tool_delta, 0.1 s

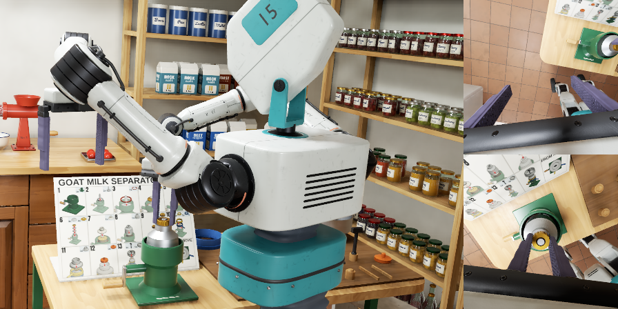R -142 518 1611, 0 100 0, 99 0 -16, 34. L -335 322 1371, 0 100 0, 73 0 69, 128. Base. Camera 1530, 2 20 98, 100 -8 0

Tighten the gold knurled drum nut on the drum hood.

R500499500500500469466 L500500500 B500500500
